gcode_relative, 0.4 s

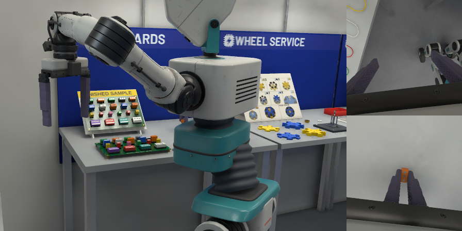R 466 -520 76, 0 0 -100, 99 12 0, 15. L 309 391 270, 0 0 -100, 0 -100 0, 128. Base. Camera -524 1145 529, 52 -82 -22, -84 -54 3

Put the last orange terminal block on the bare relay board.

T1 G91 G1 X14.8 Y95.9 Z5.1 A-0.3 B0.0 C-16.0 S0.0
